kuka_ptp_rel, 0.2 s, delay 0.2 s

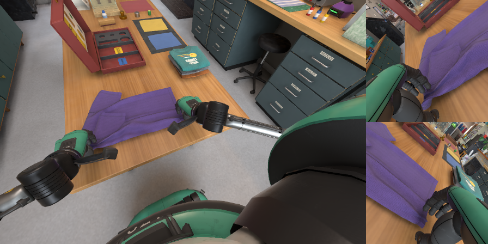R joints 2 57 -28 141 5 -70 59, 404 -192 33, 17 -1 -99, 99 0 17, 40, tips 14 19 124, 21 74 125, 4 74 125, -12 75 122, -28 77 109. L joints 53 60 -81 138 5 -78 84, 404 131 31, 18 1 -98, -98 1 -18, 40, tips 15 -19 124, 21 -75 125, 4 -74 125, -12 -75 122, -28 -77 109. Torso joints 227. Base. Head -25 50. Camera 130 -33 484, 47 -28 -84, -42 -90 6

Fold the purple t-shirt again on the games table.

R: PTP_REL {A1 3.79, A2 -1.26, A3 0.50, A4 -0.41, A5 4.65, A6 -3.63, A7 -2.42}
R: GRIP(39.7)
L: PTP_REL {A1 1.96, A2 -0.23, A3 2.15, A4 -0.23, A5 5.69, A6 -1.02, A7 -2.19}
L: GRIP(39.9)
